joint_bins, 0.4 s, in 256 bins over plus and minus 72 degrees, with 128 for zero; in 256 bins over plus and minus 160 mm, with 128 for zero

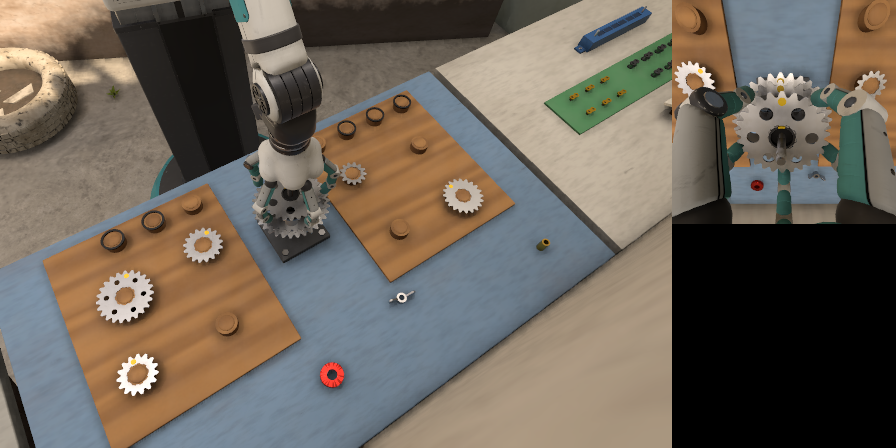R joints -13 38 108 0 35 -36, 548 113 133, -3 -1 -100, 66 75 -3, 104, tips 0 -65 147, 58 -18 146, 33 46 146, -34 47 146, -58 -20 147. Torso joints 805. Base. Camera 942 21 770, -43 20 -88, 33 94 5

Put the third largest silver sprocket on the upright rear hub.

128 131 128 128 126 128 162 128 128 128 128 128 128 128 128 128 128 128 128 128 128 128 128 128 128 128
